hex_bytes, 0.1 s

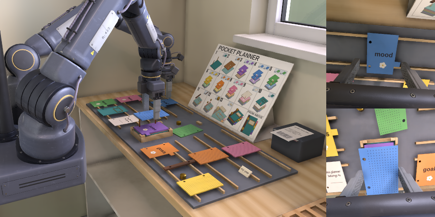R -39 456 1186, 0 100 0, 48 0 -88, 69. L 4 484 1502, 0 100 0, 48 0 -88, 83. Base. Camera 552, 0 35 94, 100 -1 0

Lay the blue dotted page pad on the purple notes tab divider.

8008008008008008007658008008008008008003E8800800800
